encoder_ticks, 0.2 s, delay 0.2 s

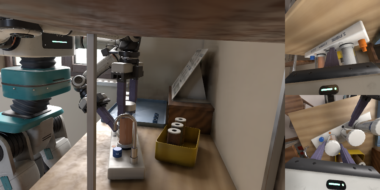R joints 97 32 -96 90 96 -88 71, 498 -144 168, 0 0 -100, 23 97 0, 58. L joints 89 1 -132 122 -164 84 -51, 416 -32 57, 76 -24 -61, 30 95 0, 0. Torso joints 381. Base. Camera 707 -806 381, -23 95 -21, 97 24 5
3153,2409,953,3070,3142,1052,2858,58,3064,2061,552,3433,185,3006,1470,0,381,0,0,2048

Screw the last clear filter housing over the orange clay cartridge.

3175,2407,927,3067,3162,1065,3373,48,3072,2065,558,3438,197,3001,1466,0,375,0,0,2048
